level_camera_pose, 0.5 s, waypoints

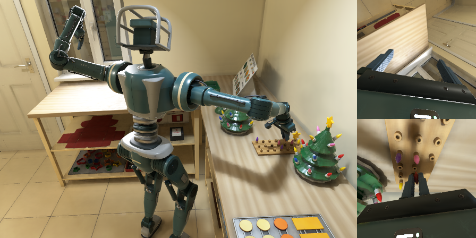R 549 767 1053, 31 94 12, -37 0 93, 12. L -663 296 1490, -51 77 39, -66 -64 40, 110. Base. Camera 835, -2 51 86, 100 5 0
R637692513531594512463500593012 L334574623449577539434436540110 B500500500

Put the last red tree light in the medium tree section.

R608662541535593505431522569009
